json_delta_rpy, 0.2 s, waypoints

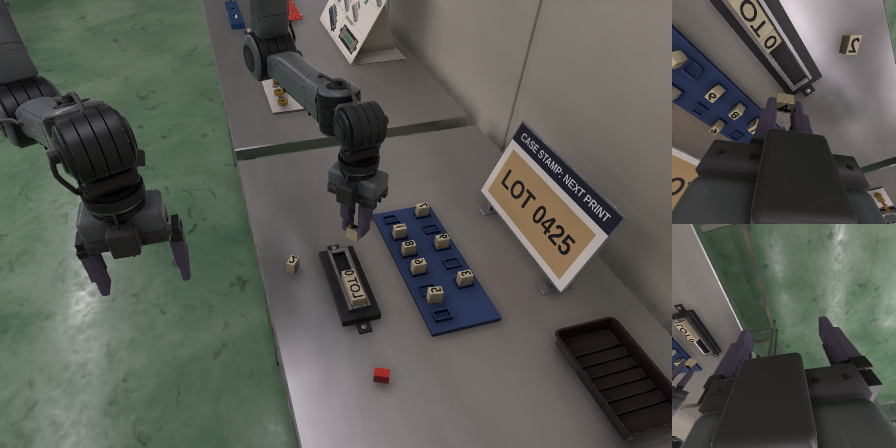R 489 -37 207, 0 0 -100, 0 -100 0, 94. L 343 308 89, 1 -1 -100, -74 -67 0, 23. Base. Camera 1000 94 712, -72 19 -67, 26 97 0

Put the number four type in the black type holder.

{"right": {"position": {"x": -0.1, "y": 0.2, "z": 0.0}}, "left": {"position": {"x": 7.8, "y": -7.5, "z": 0.1}, "rotation": {"roll": 0.0, "pitch": 0.0, "yaw": 9.5}, "grip": 0.19}}
